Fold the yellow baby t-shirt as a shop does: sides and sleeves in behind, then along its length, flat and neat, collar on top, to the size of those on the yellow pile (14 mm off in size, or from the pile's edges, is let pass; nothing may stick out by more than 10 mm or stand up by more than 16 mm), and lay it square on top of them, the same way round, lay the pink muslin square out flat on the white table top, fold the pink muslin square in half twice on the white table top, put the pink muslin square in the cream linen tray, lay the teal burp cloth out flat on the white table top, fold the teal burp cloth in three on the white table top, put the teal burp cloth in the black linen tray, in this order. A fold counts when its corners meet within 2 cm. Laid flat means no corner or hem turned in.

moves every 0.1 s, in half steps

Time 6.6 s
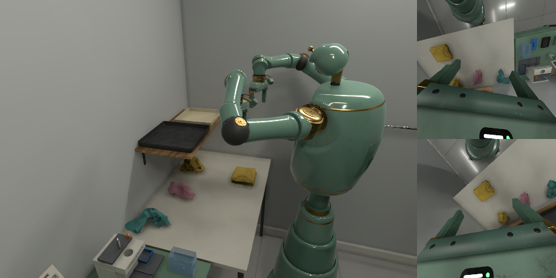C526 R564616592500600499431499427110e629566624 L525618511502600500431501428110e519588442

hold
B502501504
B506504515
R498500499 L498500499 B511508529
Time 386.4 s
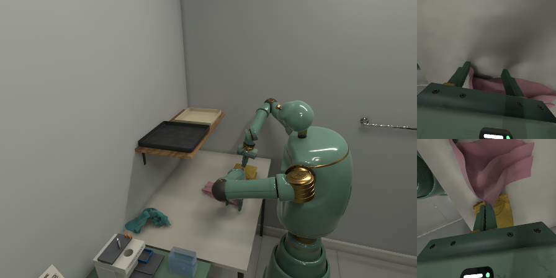C526 R547711587482598505412482543002e594635642 L528751543495600503417494555070e509671476

L500486496
L502486494500500500493
L505484492
L508482488500500500494
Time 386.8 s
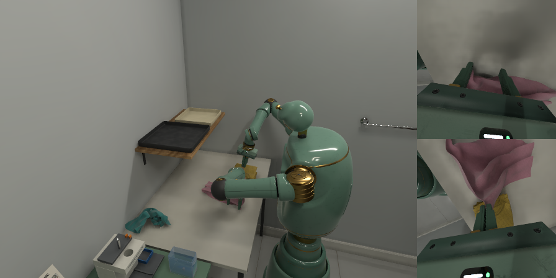C526 R547711587482598505412482543002e594635642 L529748542495600503417494555052e508669475

L506480487
L506480487498500499494
L505482489
L504484491500500500494
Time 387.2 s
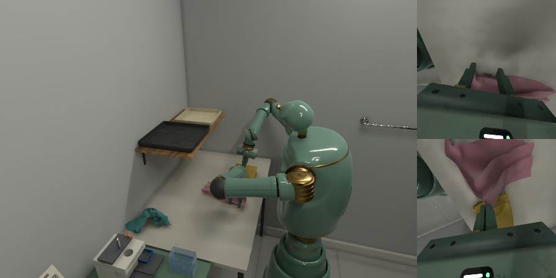C526 R547711587482598505412482543002e594635642 L530744539495600502417495555040e507666473

L503486492
L503490492
hold
L501498498
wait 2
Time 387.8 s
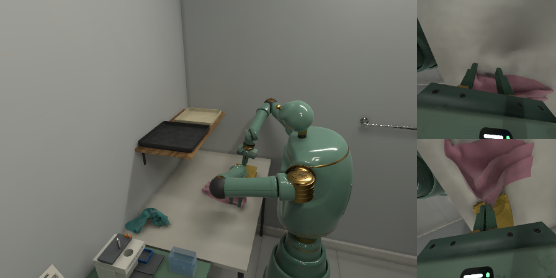C526 R547711587482598505412482543002e594635642 L530743538495600502417494555040e507664472

L507498500500496500500
L513496501500492500505
L518494502499488502500
L521494504499484502500
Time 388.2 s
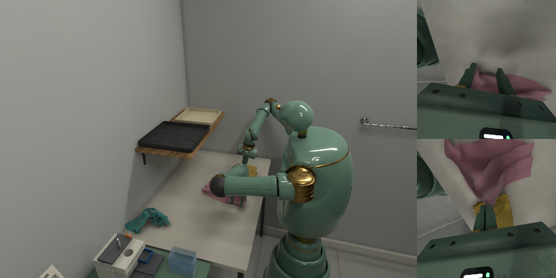C526 R547711587482598505412482543002e594635642 L533742538494600502413494549045e507663474

L524492504500482500500
L524492504500482500500
L522492502500484500500
L521494504500486500500
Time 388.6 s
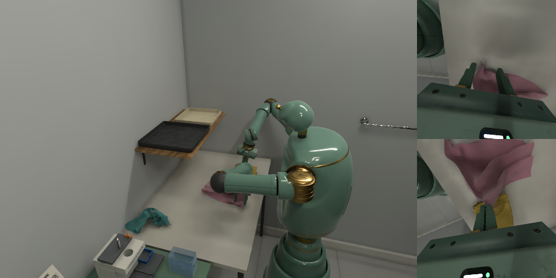C526 R547711587482598505412482543002e594635642 L537741539494600501408494539045e508662477

L518496502500488500500
L513496501500490500500
hold
L504498500
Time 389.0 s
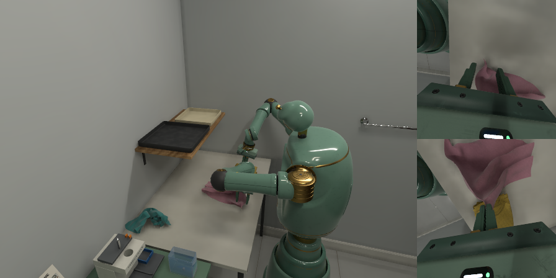C526 R547711587482598505412482543002e594635642 L540740540494600501406494532045e508661479

hold
hold
L500506500
L499514502
